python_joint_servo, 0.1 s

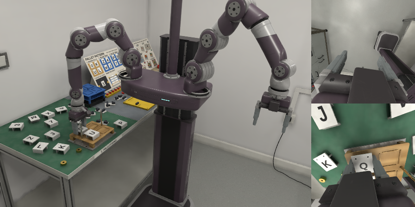R joints 43 30 61 88 8 1 39, 264 -378 56, 0 0 -100, -100 0 0, 52. L joints 72 20 4 114 0 41 -72, 174 528 324, 0 0 -100, 0 -100 0, 94. Torso joints 845. Base. Camera 1167 547 817, -80 -42 -43, -48 88 4
right.servo_j([0.752, 0.520, 1.064, 1.535, 0.146, 0.025, 0.675])
right.gripper.move(0.052)
left.servo_j([1.249, 0.353, 0.077, 1.988, 0.000, 0.724, -1.249])
left.gripper.move(0.094)
torso.move(0.845)
base.move(0.000, 0.000, 0.000)

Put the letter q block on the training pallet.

right.servo_j([0.750, 0.524, 1.062, 1.533, 0.146, 0.024, 0.676])
right.gripper.move(0.042)
